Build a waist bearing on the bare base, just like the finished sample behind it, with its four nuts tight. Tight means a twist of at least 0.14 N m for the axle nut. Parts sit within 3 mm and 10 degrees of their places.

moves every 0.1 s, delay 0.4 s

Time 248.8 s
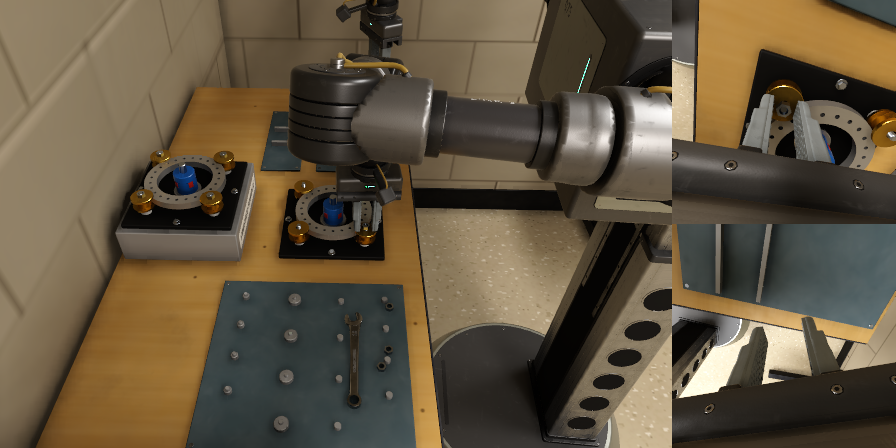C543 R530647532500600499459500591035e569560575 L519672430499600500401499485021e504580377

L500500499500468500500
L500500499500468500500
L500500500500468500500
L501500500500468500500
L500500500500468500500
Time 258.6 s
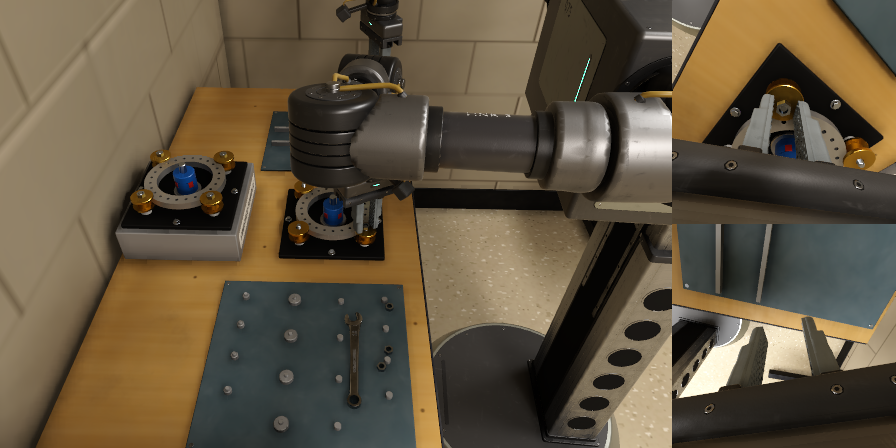C543 R530647532500600499459500591035e569560575 L519673430499600499415499447021e504586376

L500500500500468500500
L501500501500468500500
L500500500500468500500
L500500500500475500500
L500500500500487500500
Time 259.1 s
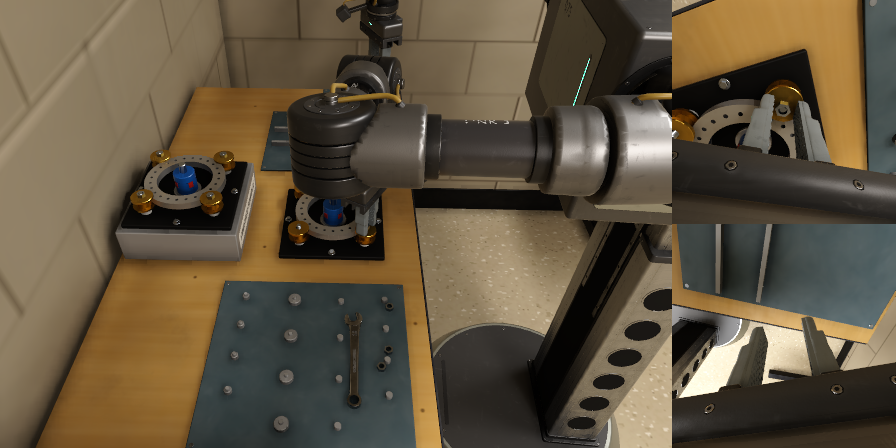C543 R530647532500600500459500591035e569560575 L519673430500600499458499409021e504589375

hold
L500499500
hold
hold
hold
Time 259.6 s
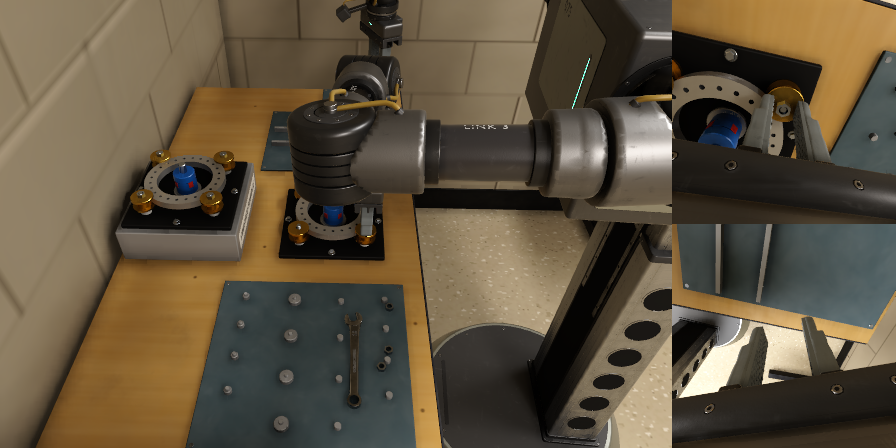C543 R530647532500600500459500591035e569560575 L519673430500600499497499400021e504590375

hold
L499500500500500500496
hold
L500500500
L501500500500500500496
hold
L500500500500500500496
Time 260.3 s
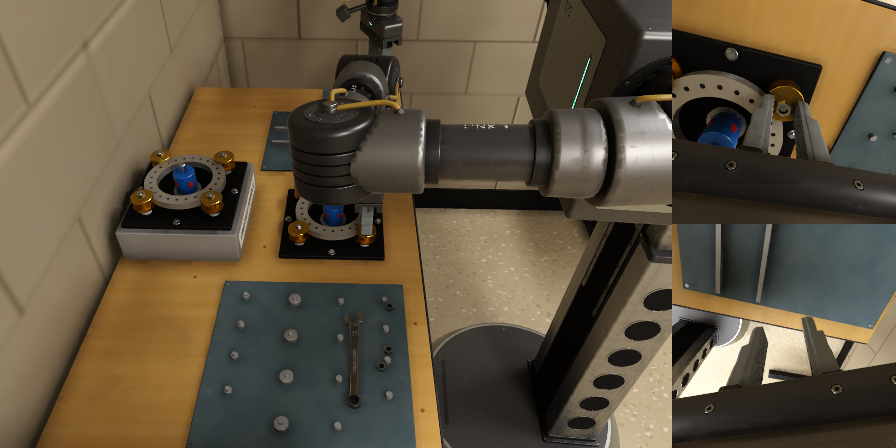C543 R530647532500600499459500591035e569560575 L519672430500600499497499400021e504590375

hold
L500500500500500500497
L500500500500500500497
L500500500500500500497
L500500500500500500505
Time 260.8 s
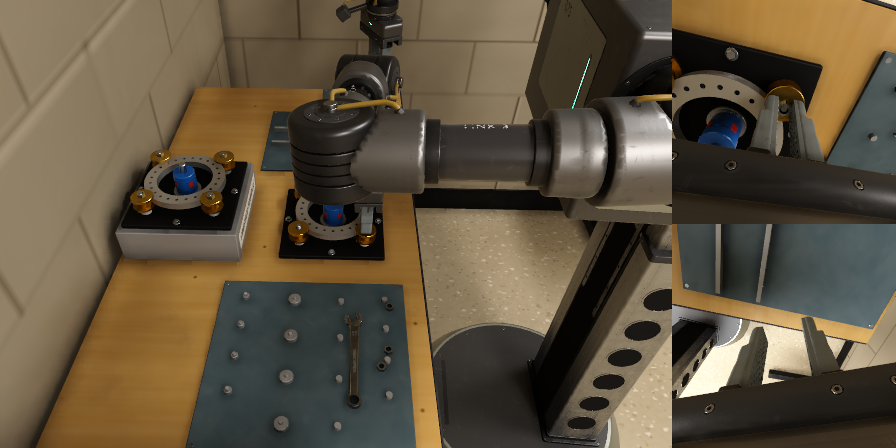C543 R530647532500600499459500591035e569560575 L519672430500600499497499400012e504590375

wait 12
L500500500500508500500
L500500500500522500500
L500500500500533500500
L500500500500536500500
L500500500500537500500
L500500500500537500500
L500500500500537500500
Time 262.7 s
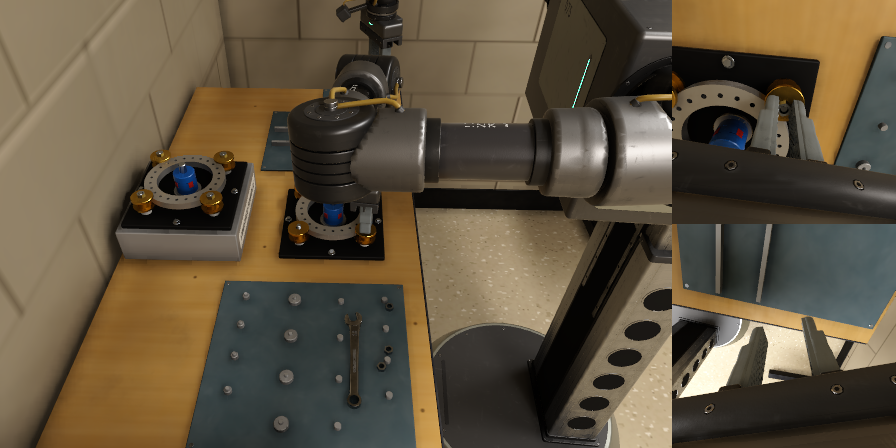C543 R530647532500600499459500591035e569560575 L519673430500600499470499404012e504589375

L500500500500537500500
L500500500500537500500
L500500500500537500500
L500500500500537500500
L500500500500537500500
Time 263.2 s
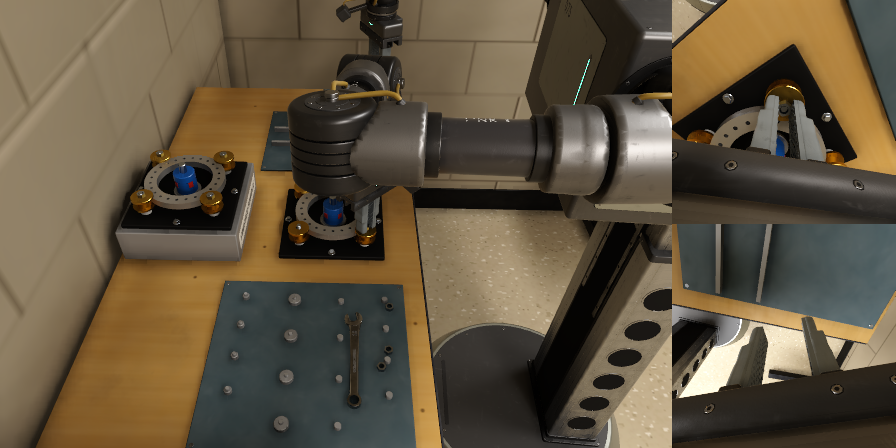C543 R530647532500600500459500591035e569560575 L519673430499600499418499443012e504587376

L500500500500536500500
L500500500500537500500
L500500500500537500500
L500500500500537500500
L500500500500537500500
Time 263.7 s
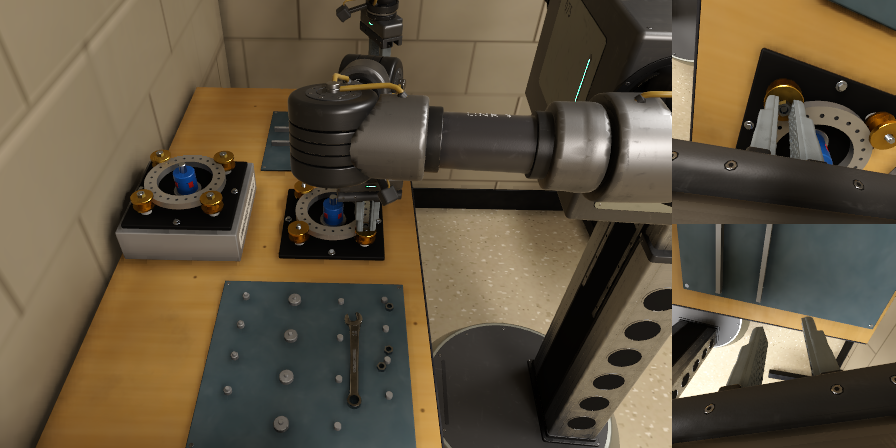C543 R530647532500600500459500591035e569560575 L519673430499600500400499506012e504585376

L500500500499537500500
L500500500499536500500
L500500500500536500500
L500500500500537500500
L500500500500529500500
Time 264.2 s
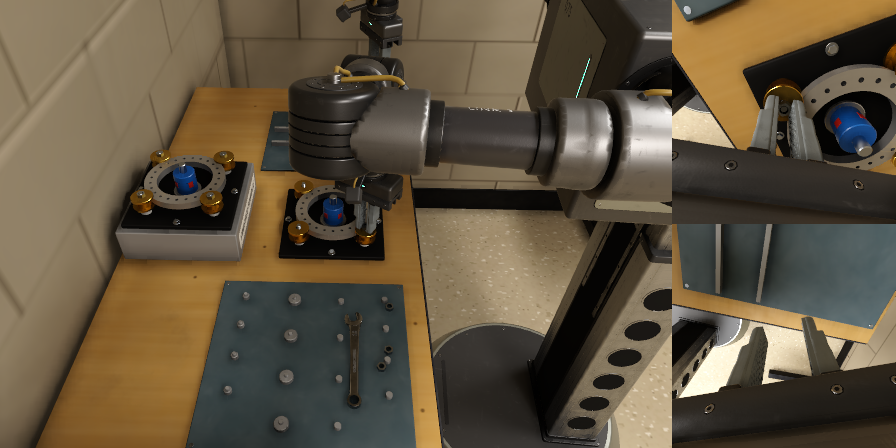C543 R530647532500600500459500591035e569560575 L519673430499600500425499566012e504582376

L500500500500515500500
hold
hold
hold
L500500500500499500514e499512496
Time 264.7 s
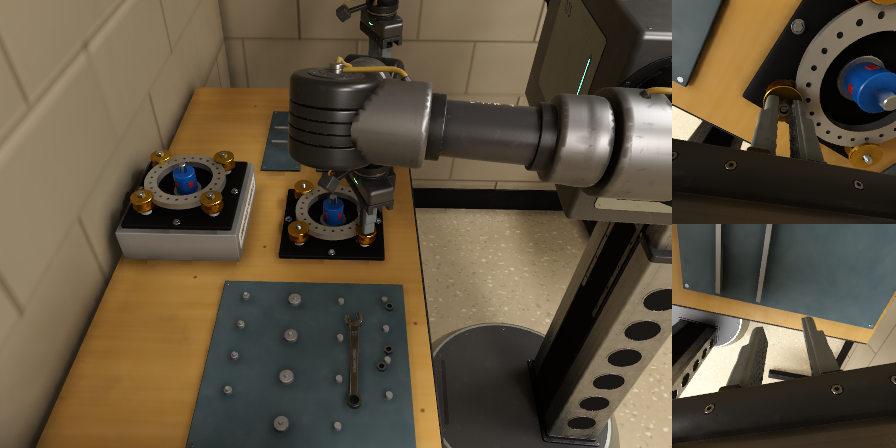C543 R530647532500600500459500591035e569560575 L519673430499600500469499595012e504580377

Re500500500 L500500500500499500509
L500500500500500500500
hold
hold
hold
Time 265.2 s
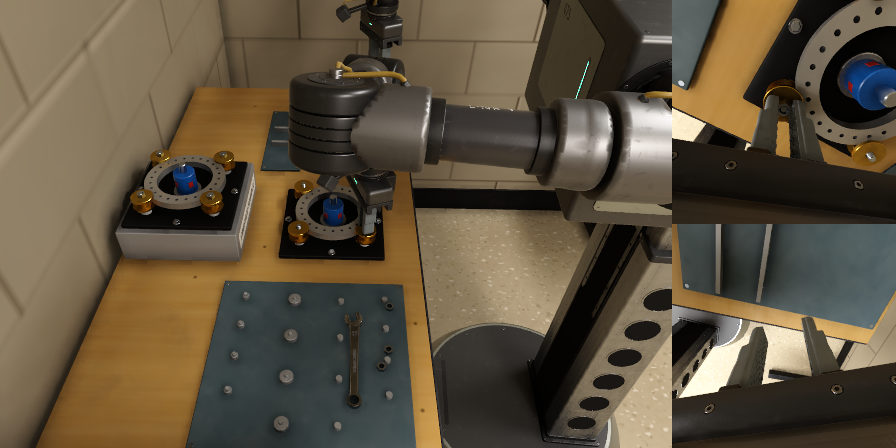C543 R530647532500600499459500591035e570561575 L519673430499600500468500595012e504583376

hold
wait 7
L500500500500478500500e501486504
Re500500500 L500500500501455500500e501483505
L500499500501445500500e500490502
Re498497500 L500499500501444500500e500492502
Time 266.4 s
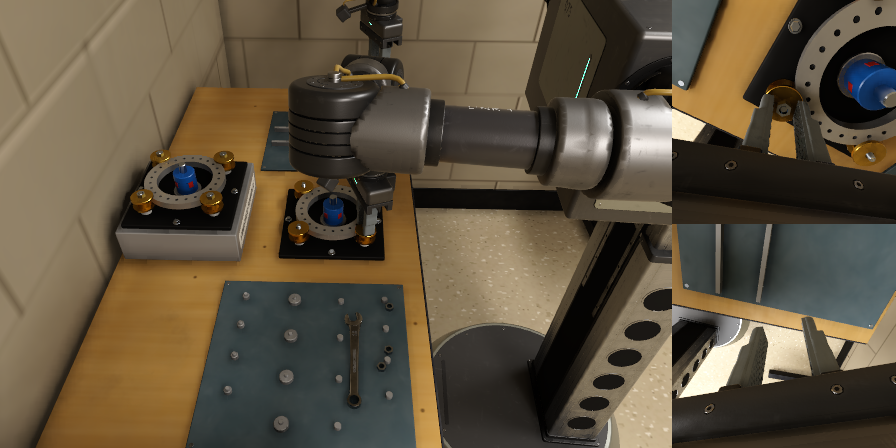C543 R530647532500600499459500591035e569560575 L519673430499600500469500595021e504582376

L501502499501444499500
L500500499501444500500
L500498500500444500500e500499500
L501500500500444500500e501495503
Re500499500 L501500500501443500500
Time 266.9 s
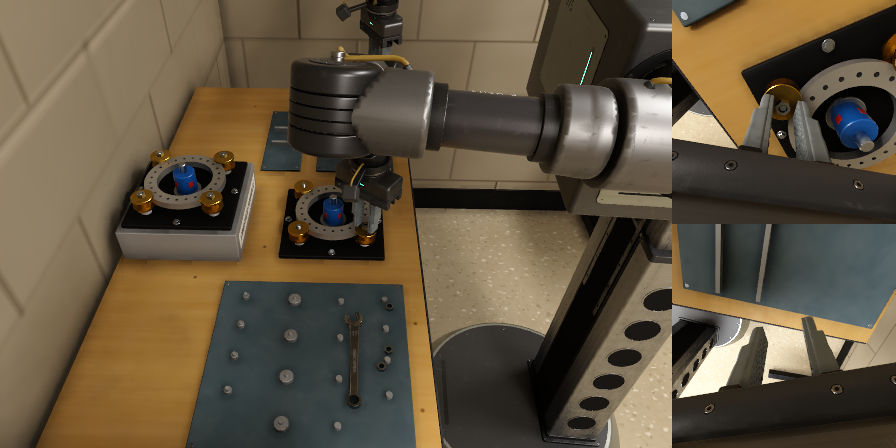C543 R530647532500600500459500591035e569560575 L519673430499600500410499543021e505578378

L500499500501444500500
L500500500501444500500e500497501
L500502499500445499500
L500499500500444500500e500501500
Re499498500 L500499500501444500500e500502499
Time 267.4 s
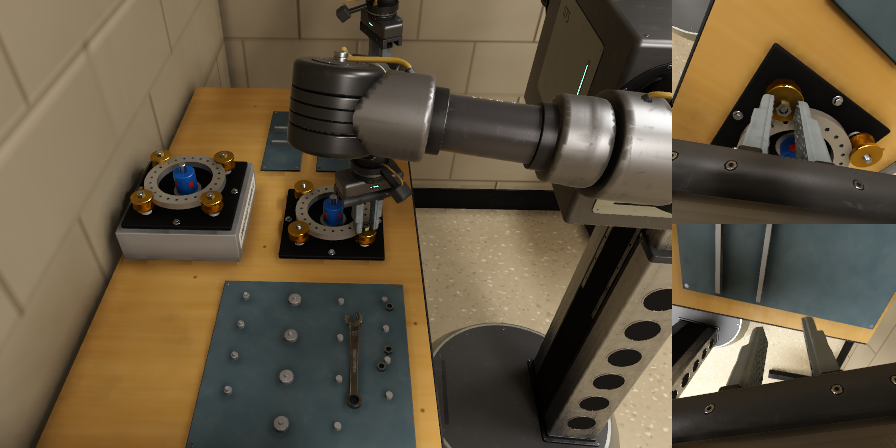C543 R530646532500600499459501591035e569560575 L519672430499600500416499446021e504578377

L500500500501444500500e500495501
L500500500501444500500
L501501500500444500500e500505500
Re500500500 L500499500500444499500e500497501
L500499500501444499500e500495501
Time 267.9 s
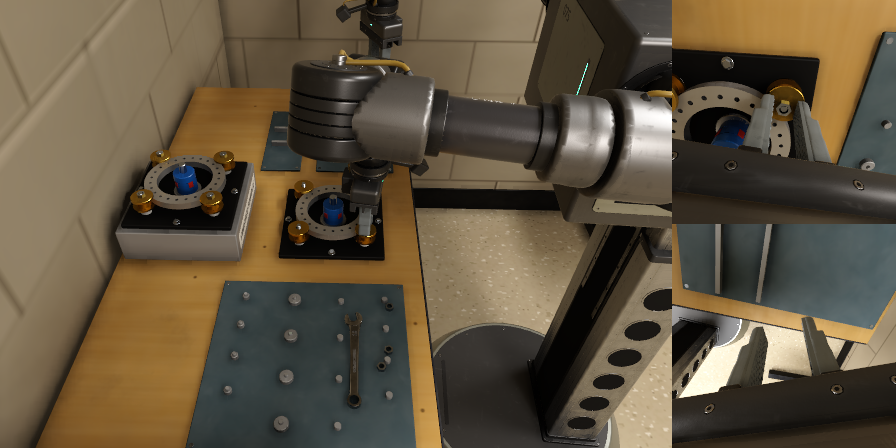C543 R530646532500600499459501591035e569560575 L519672430499600501500501400021e505577377

Re499496500 L500499500501444500500
L501502499500443500500e500506499
Re502504500 L500501499500444500500e501496502
L499498501501444500500
L500499500501444500500e499502499
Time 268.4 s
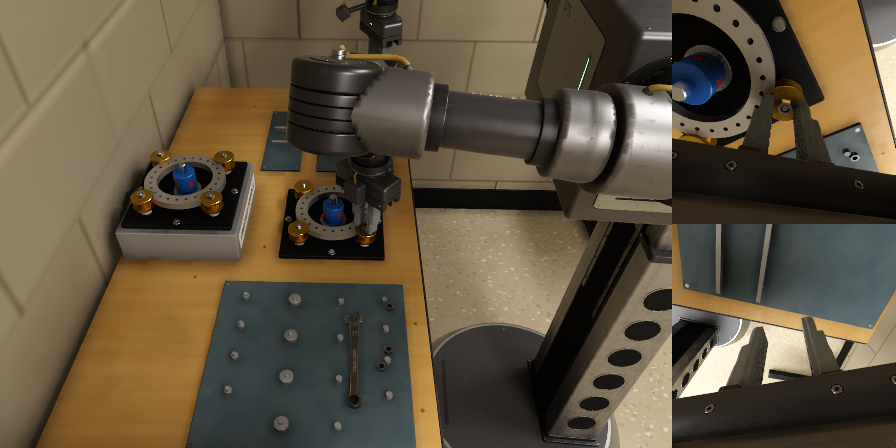C543 R530646532500600499459500591035e569559575 L519672431499600501584501446021e504578377

Re500501500 L501501499501444500500
L500500500501447500500
L500502500500466499500
L499498501500486500500
hold
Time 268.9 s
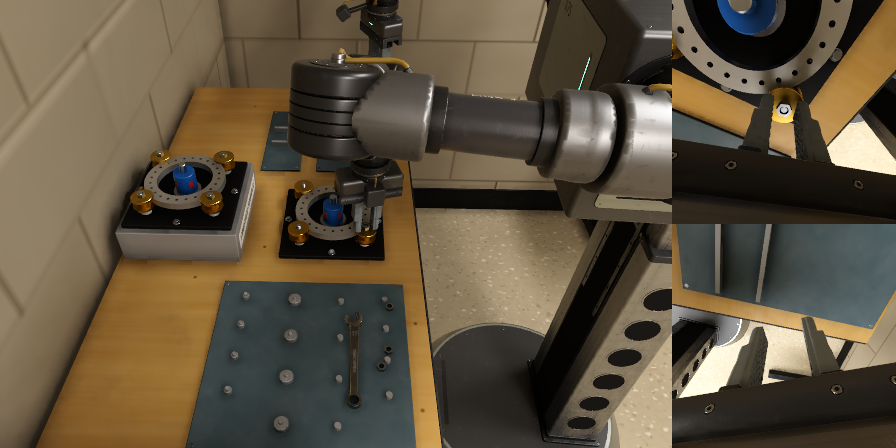C543 R530646532500600499459500591035e569559575 L519672430499600500591501542021e504579377

L501500499
hold
L500500500500501500479
hold
hold
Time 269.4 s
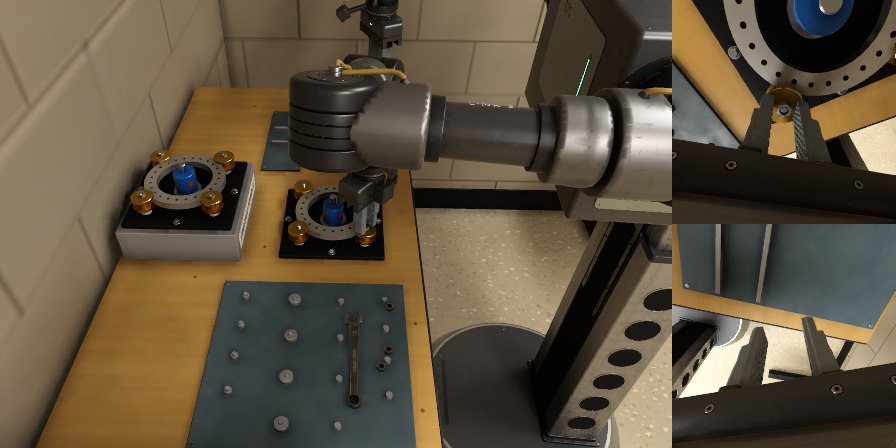C543 R530647532500600499459500591035e569560575 L519673430499600500566501575021e504581377

hold
hold
hold
L500500500500522500500e500493502
Re500500500 L500500499499544500500
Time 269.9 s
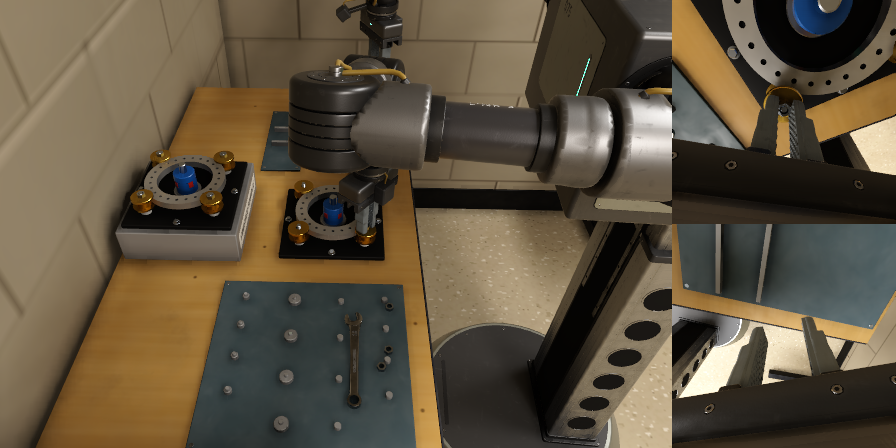C543 R530647532500600499459500591035e569560575 L519673430499600500567501574012e504581377

L500500499499555500500
L500500499499556500500e501490503
L500500500499556500500
L500500500499556501500
L500500500499556501500
L500500500499556501500e502488505
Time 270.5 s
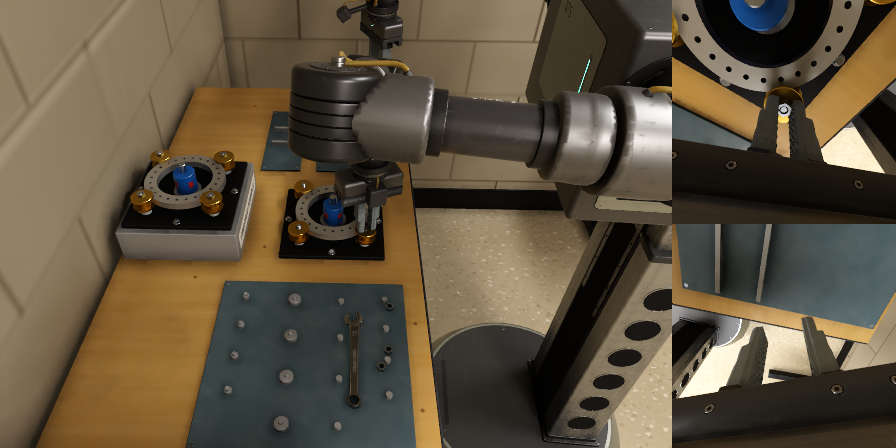C543 R530647532500600499459501591035e569560575 L519673430499600501599501514012e505577377

L500499500499556500500
L500499500499557500500
L500499500500557500500e501489505
L500499500500556501500
L500499500500556501500
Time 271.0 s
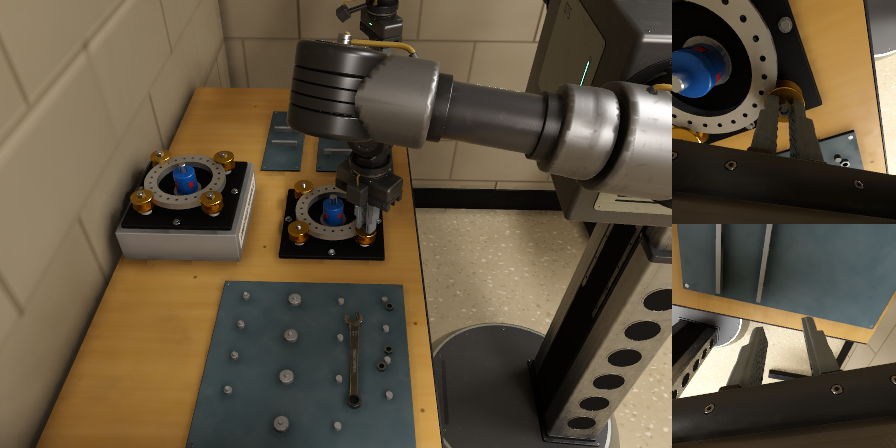C543 R530647532500600499459500591035e569561575 L519673430499600500565501424012e505572380

L500499500499556500500
L500499500499556500500e504488506
L500499500500556500500
L500499500500556501500
L500499500500556501500
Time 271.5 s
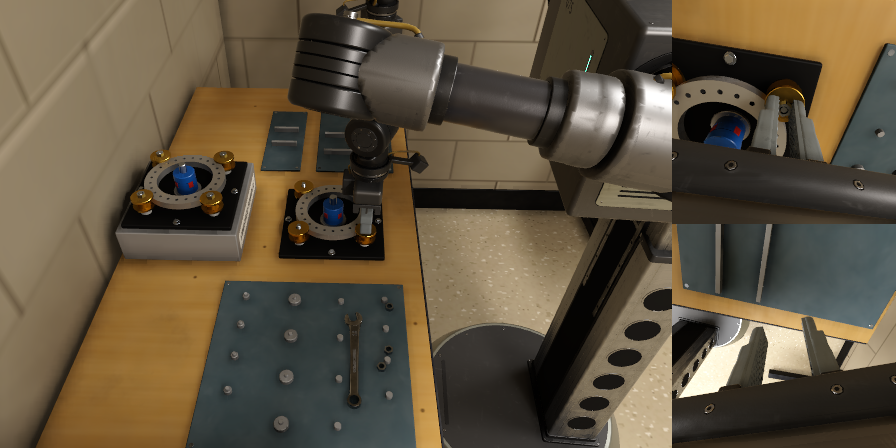C543 R530647532500600500459500591035e569559575 L519673430499600500470500405012e506568382

L500499500499556500500e504488508
L500499500499556500500
L500499500499556501500
L500499500500556501500e502495503
L500499500500555500500e500499500
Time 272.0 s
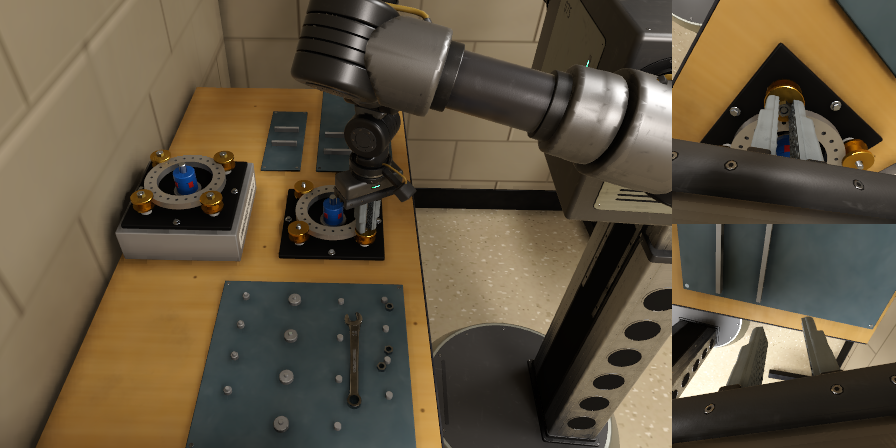C543 R530647532500600500459500591035e569560575 L519673430499600501403499475012e508562385

L500499500499556500500
L500499500499557500500e500499500
L500499500499552500500e499502498
L500499500500534500500
hold
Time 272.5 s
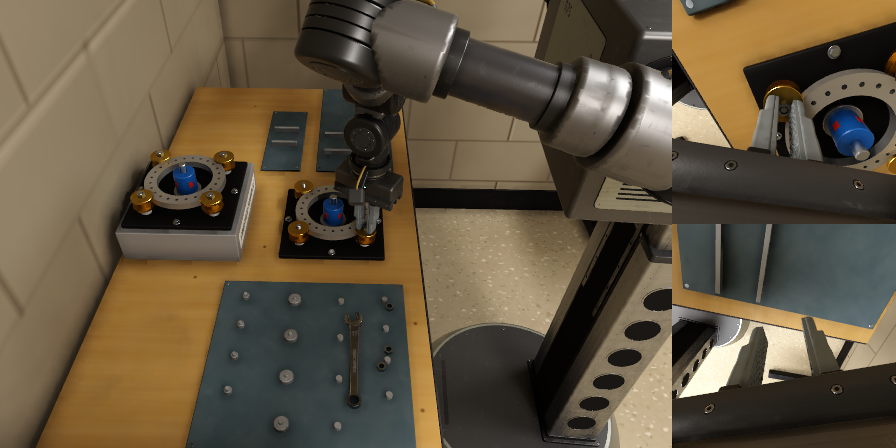C543 R530647532500600500459500591035e569560575 L519673430499600501427499568012e509560387

hold
L500498500500500500500
hold
L500498500500500500514
L500498500500500500509
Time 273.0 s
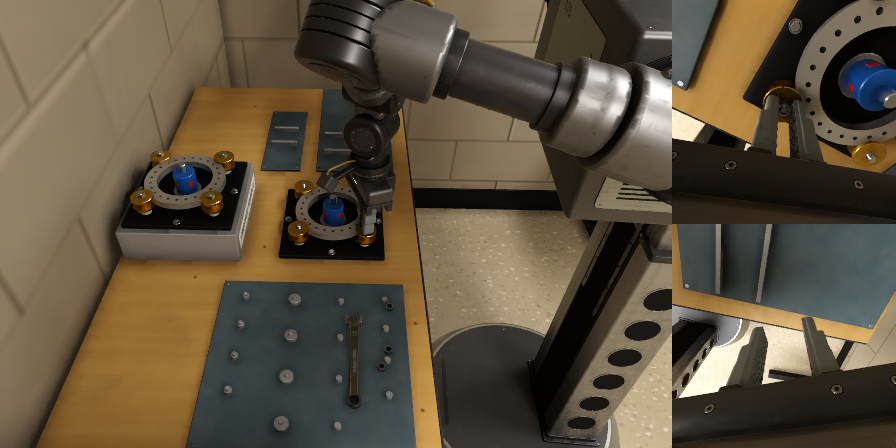C543 R530647532500600499459500591035e569560575 L519673430499600500469499595012e509560387

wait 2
L501501499500488500500
L500501500500467500500
L500500500501451500500
L500500500501445500500
L500500499500443500500
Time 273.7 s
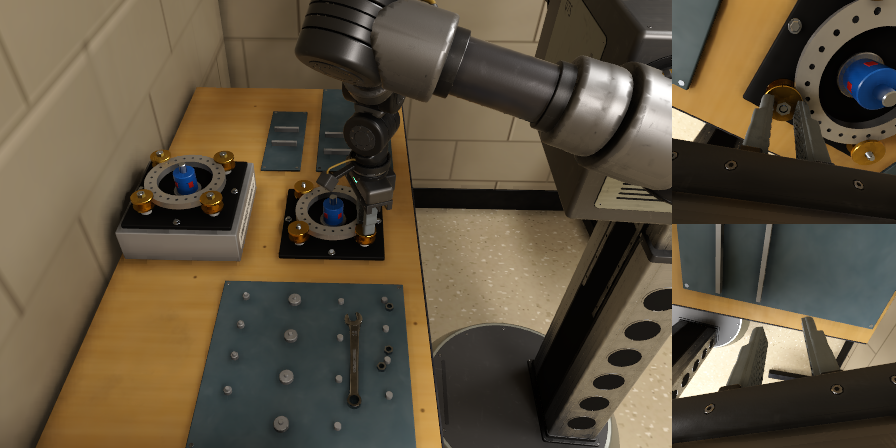C543 R530647532500600499459500591035e569560575 L519673430499600500463499593021e509560387

L500500500500444500500e498508496
L500500500501444500500
L500500500501444500500
L500500499500444500500
L500500500500445500500e498508497
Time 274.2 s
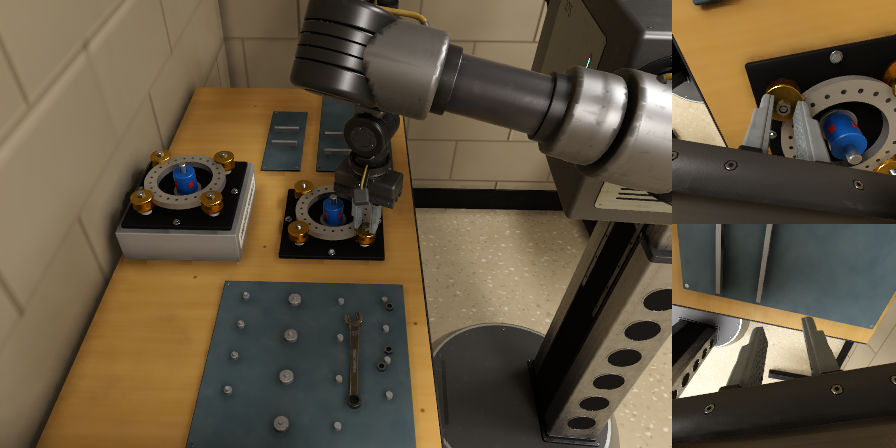C543 R530647532500600499459500591035e569560575 L519673430499600500403499524021e507566383

L500500500501445500500
L500500500501444500500
L501501499500443500500e498509496
L500500500500444500500
L501500500501444500500
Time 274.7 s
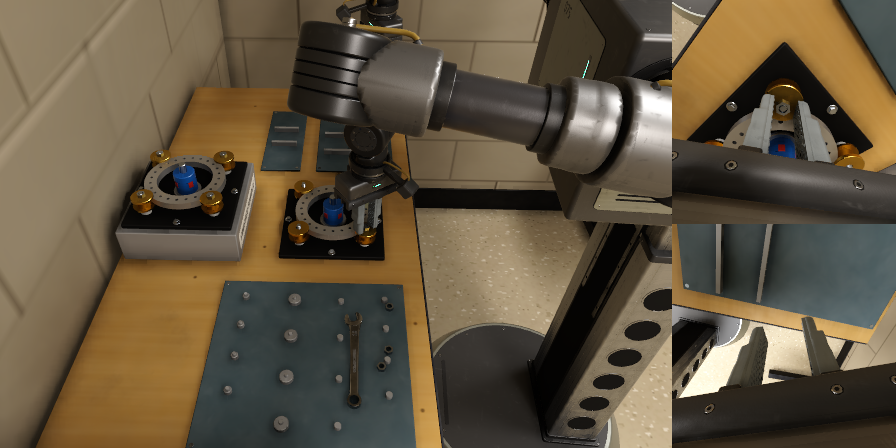C543 R530647532500600499459500591035e569560575 L519672430499600501427500431021e506571380

L501500500501444500500
L500500500501444500500e499508497
L500500500500444500500
L500500500500443500500e499506499
L500500500501444499500e500497501
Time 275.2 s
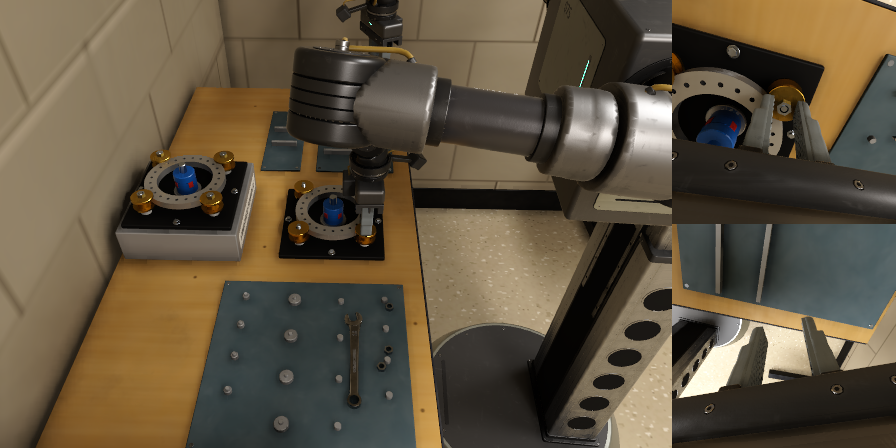C543 R530647532500600499459500591035e569560575 L519673430499600501519501402021e505576378

Re500500500 L500500500501444500500
L500500500501444500500e500502499
L501501499501444499500e500502500
Re501499500 L499498500501444500500e501493502
L500501500500444500500
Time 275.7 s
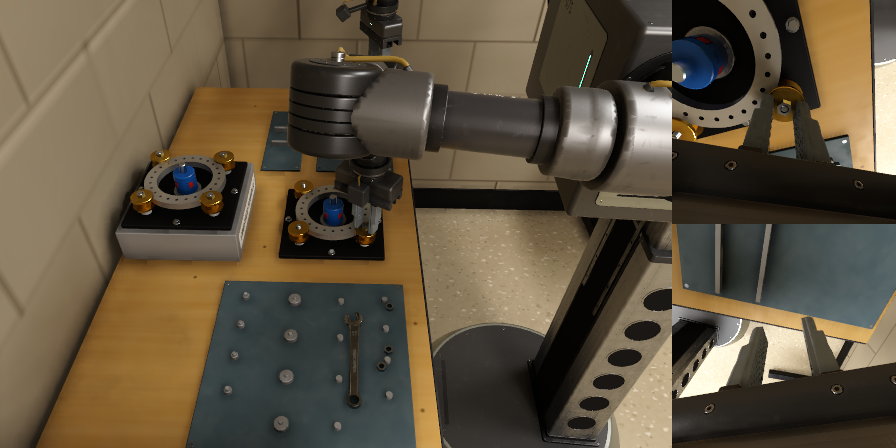C543 R530647532500600499459500591035e569559575 L519672430499600500594502465021e504577378

L501501500500444499500
L500498500501456499500e500504497
Re500500500 L500501499500478500500
hold
L501501500500499500500
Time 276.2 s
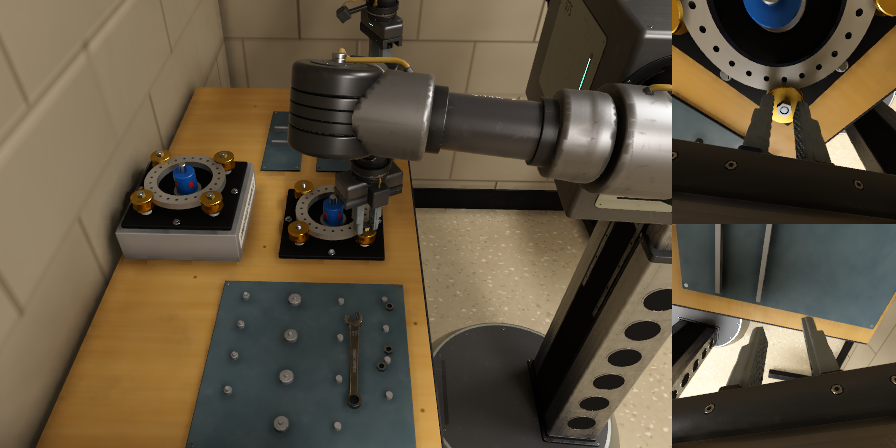C543 R530647532500600499459500591035e569560575 L519673431499600500580501560021e504579377

L500499501500500500479
hold
hold
hold
hold
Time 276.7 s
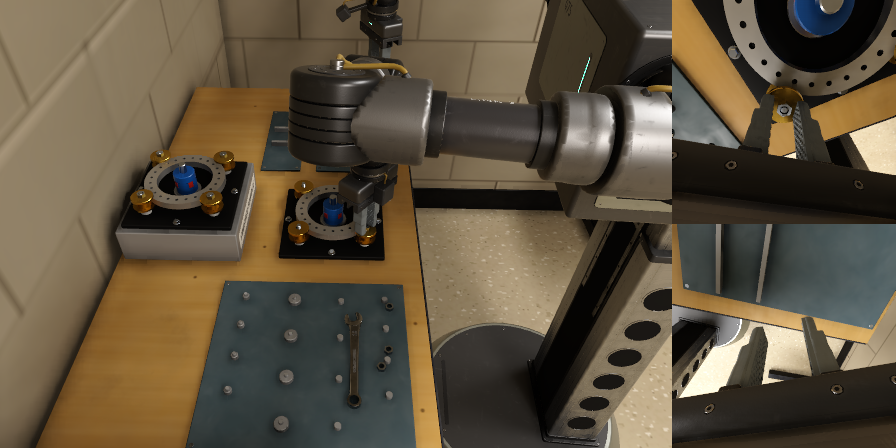C543 R530647532500600499459500591035e569560575 L519673430499600500566501575021e504580377

hold
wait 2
L500499499500522500500
L500499499500545500500e501491501
Re500500500 L500499499500556500500
L500499499499556501500
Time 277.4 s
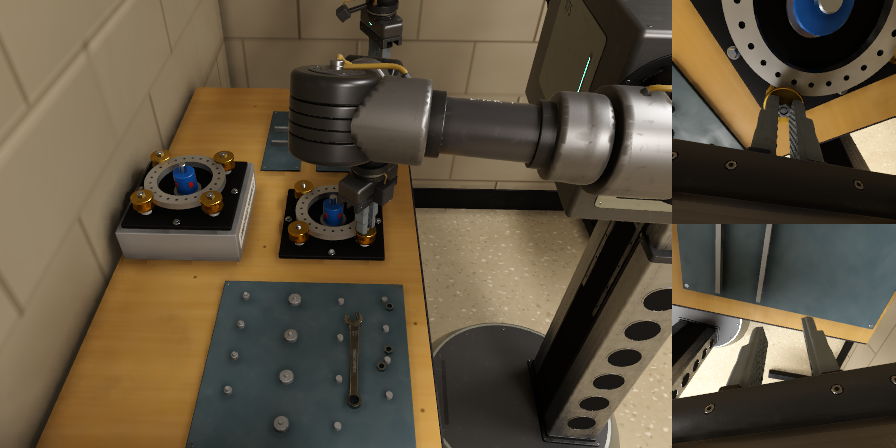C543 R530647532500600499459500591035e569560575 L519673430499600500567501575012e504580377

L500499499499556501500
L500499499499555500500
L500499499499555500500e502489504
L500499499499556501500
L499499499499556501500
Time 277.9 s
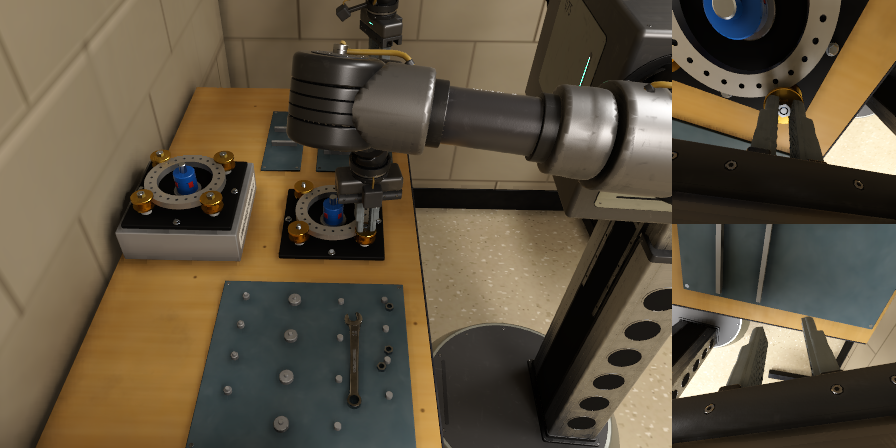C543 R530647532500600500459500591035e569560575 L519673430499600501600501493012e505575379

L499499499499557501500e502488506
L499499499499557500500
L499499499499556500500
L499498500500555501500e503488506
L499498500500556501500
